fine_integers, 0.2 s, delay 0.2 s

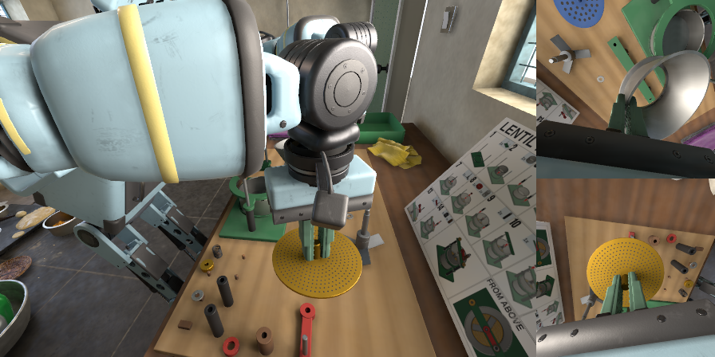R 552 -327 1014, 0 0 -100, -94 -34 0, 11. L 576 -21 1026, -11 12 -99, -67 72 16, 5. Base. Camera 555 -554 1265, -21 83 -52, 98 20 -9
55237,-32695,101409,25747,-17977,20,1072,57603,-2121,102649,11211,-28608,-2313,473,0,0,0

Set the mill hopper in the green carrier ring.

55239,-32639,101458,25748,-17973,32,26,49135,-3611,99370,13766,-26108,-4424,0,-16,3,-1
